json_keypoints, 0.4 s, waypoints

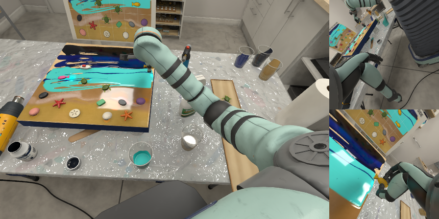R 582 -207 177, 5 -3 -100, 86 -51 5, 6, tips 15 25 90, 15 51 91, 5 36 58. L 271 518 101, -7 -3 -100, -41 91 0, 81, tips 13 16 100, 18 -95 101, 3 -95 102. Base. Head -25 50. Camera 118 -30 611, 49 -27 -83, -42 -91 5
{"right": {"points": [576.9, -204.1, 297.3, 571.4, -200.7, 176.8, 593.4, -213.9, 178.1], "thumb": [14.6, 25.5, 89.9], "index": [15.2, 51.1, 91.3], "middle": [5.3, 36.5, 57.5]}, "left": {"points": [278.7, 521.9, 220.3, 249.9, 564.1, 100.6, 291.1, 472.4, 100.6], "thumb": [13.1, 16.2, 100.1], "index": [17.7, -95.1, 101.0], "middle": [3.4, -95.1, 102.5]}, "base": [0.0, 0.0, 0.000], "head": [-0.435, 0.874]}

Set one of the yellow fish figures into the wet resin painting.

{"right": {"points": [575.1, -164.1, 273.1, 570.1, -160.8, 152.6, 591.6, -172.7, 153.9], "thumb": [14.8, 25.8, 90.0], "index": [15.9, 49.4, 91.0], "middle": [5.2, 36.5, 57.4]}, "left": {"points": [278.7, 521.7, 220.4, 249.9, 563.9, 100.8, 291.2, 472.1, 100.8], "thumb": [12.8, 16.7, 99.8], "index": [18.1, -95.0, 101.4]}, "base": [-0.1, -0.2, 0.000], "head": [-0.432, 0.873]}
